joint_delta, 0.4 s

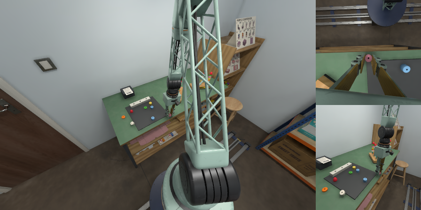R joints 28 42 135 0 3 -18, 503 -249 33, 0 0 -100, 17 99 0, 26. Torso joints 155. Camera 48 167 785, 59 -37 -72, -54 -84 0

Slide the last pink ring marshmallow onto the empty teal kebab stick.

R500493501500505501496
